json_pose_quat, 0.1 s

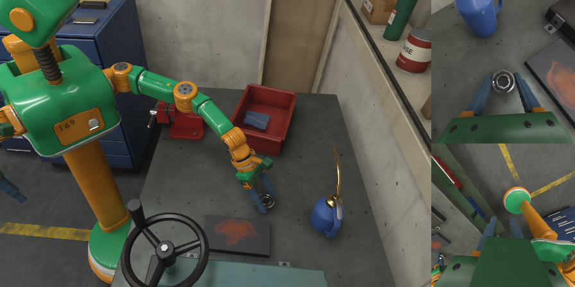R 261 -209 186, -2 14 -99, -98 -17 0, 30. L 590 327 18, 54 15 -83, 26 -97 -1, 51. Camera 876 -102 771, -54 44 -72, 64 77 0
{"right": {"position": [0.261, -0.209, 0.186], "rotation": [0.045, -0.764, 0.641, 0.053], "gripper": 0.030}, "left": {"position": [0.590, 0.327, 0.018], "rotation": [0.043, -0.949, -0.122, -0.287], "gripper": 0.051}}

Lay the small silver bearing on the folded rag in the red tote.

{"left": {"position": [0.590, 0.327, 0.020], "rotation": [0.043, -0.949, -0.122, -0.288], "gripper": 0.043}}
